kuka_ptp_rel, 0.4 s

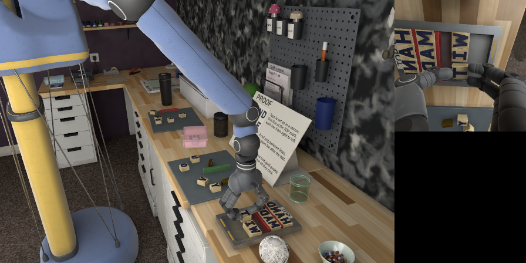R joints 68 79 -121 71 -38 11 -82, 458 -909 784, 0 0 -100, -99 16 0, 28, tips 0 -26 159, 15 24 160, -15 24 159. Torso joints 933. Base. Camera -36 -1573 1460, 41 82 -41, 89 -46 -4

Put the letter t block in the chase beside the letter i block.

PTP_REL {A1 -1.52, A2 -1.07, A3 -0.13, A4 -1.93, A5 1.47, A6 1.18, A7 0.16}
GRIP(13.7)
SET_thumb({thumb_x 0.0, thumb_y -1.6, thumb_z 1.1})
SET_index({index_x 0.0, index_y 1.9, index_z 0.8})
SET_middle({middle_x 0.0, middle_y 0.7, middle_z 1.3})
